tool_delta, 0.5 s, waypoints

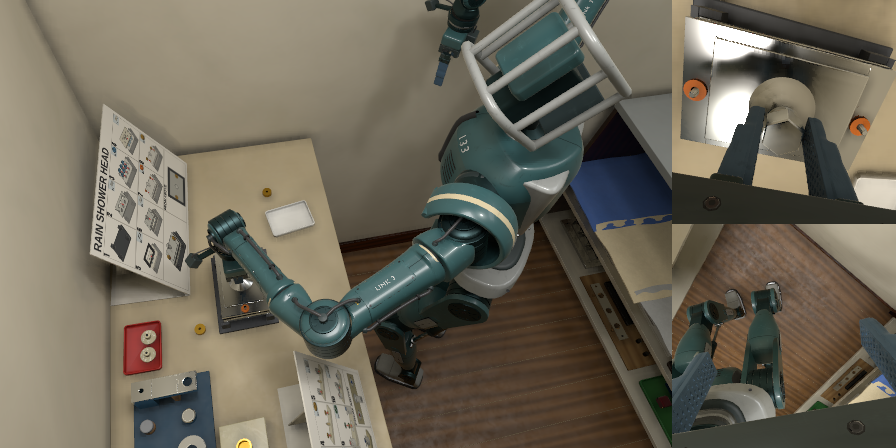R 332 848 987, 0 100 0, 46 0 89, 110. L -167 1084 516, -1 100 1, -24 -1 97, 30. Base. Camera 1195, 5 85 52, 100 -6 0

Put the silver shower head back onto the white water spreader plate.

R500500500 L499501499500500500470 B500500500
